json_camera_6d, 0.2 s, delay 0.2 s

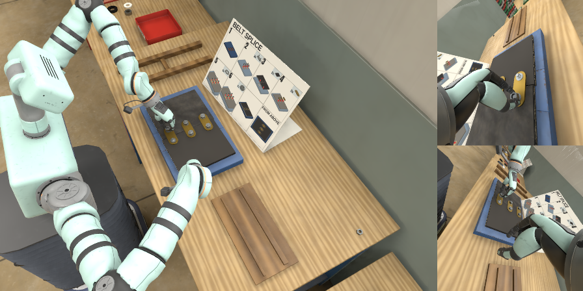R -75 103 998, 0 55 83, -3 -83 55, 17, tips 13 19 105, 13 60 105, 5 36 62. L -186 -64 1213, 0 54 84, -91 -35 22, 4, tips 13 -28 104, 13 -53 105, 6 -37 54. Base. Camera 1887, 0 -55 -83
{"right": {"position": [-0.075, 0.103, 0.998], "rotation": [-1.000, 0.025, -0.019, -0.031, -0.834, 0.550], "gripper": 0.017, "thumb": [0.013, 0.019, 0.105], "index": [0.013, 0.060, 0.105], "middle": [0.005, 0.036, 0.062]}, "left": {"position": [-0.186, -0.064, 1.213], "rotation": [-0.415, 0.762, -0.497, -0.910, -0.349, 0.224], "gripper": 0.004, "thumb": [0.013, -0.028, 0.104], "index": [0.013, -0.053, 0.105], "middle": [0.006, -0.037, 0.054]}, "base": [0.000, 0.000, 0.000]}

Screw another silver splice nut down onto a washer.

{"right": {"position": [-0.075, 0.104, 0.998], "rotation": [-1.000, 0.025, -0.019, -0.031, -0.834, 0.551], "gripper": 0.017, "thumb": [0.013, 0.019, 0.105], "index": [0.013, 0.060, 0.105], "middle": [0.005, 0.037, 0.062]}, "left": {"position": [-0.185, -0.064, 1.213], "rotation": [-0.875, 0.406, -0.265, -0.485, -0.732, 0.478], "gripper": 0.000, "thumb": [0.014, -0.037, 0.101], "index": [0.015, -0.042, 0.102], "middle": [0.006, -0.037, 0.053]}, "base": [0.000, 0.000, 0.000]}
